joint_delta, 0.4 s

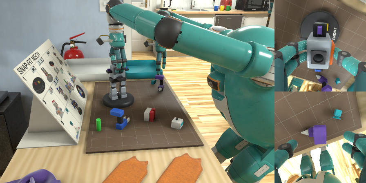R joints 113 76 -62 132 -71 94 9, 372 -169 943, -1 0 -100, -27 -96 0, 82, tips 0 -50 145, 12 49 147, -12 48 147. L joints 133 30 -79 59 -75 98 -5, 573 -28 995, 0 1 -100, 43 -90 -1, 37, tips 0 28 145, 12 -27 146, -12 -26 146. Torso joints 377. Base. Camera 512 914 1302, -2 -91 -41, -100 2 1

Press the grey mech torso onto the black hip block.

R499500500500500500500501t500500500i500500500m500500500 L501498500494500502497505t500503500i500496500m500496501 B500500500
